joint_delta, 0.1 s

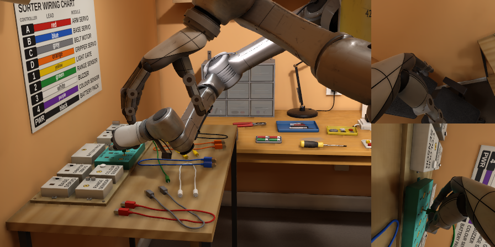R joints 43 48 -74 90 -5 -89 46, 683 -412 62, 5 -86 -50, 100 5 2, 0, tips 18 39 122, 19 61 123, 7 49 67, -11 47 60. L joints 60 59 -42 124 55 -95 67, 638 219 338, 0 0 -100, -100 0 0, 104, tips 9 10 133, 25 -112 135, 6 -113 135, -11 -113 131. Torso joints 760. Base. Camera 757 989 545, -19 -94 -28, -98 21 -4

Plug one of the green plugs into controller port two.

R499500500500499501501500t501512495i502489494m500500499r500500500 B500500500
